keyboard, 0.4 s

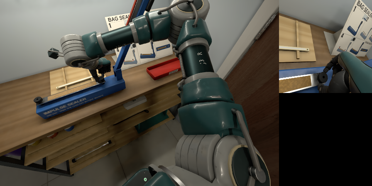R -185 369 408, -1 100 0, 15 0 99, 17, tips 14 25 124, 16 70 125, 7 43 64, -9 41 57, -22 42 51. Base. Camera 470, 0 77 64, 100 0 0

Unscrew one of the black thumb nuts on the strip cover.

> a1 e41 l1 x7 thumb 1 5 0 index 0 -4 0 middle -1 0 9 ring 1 0 8 little 0 -1 9
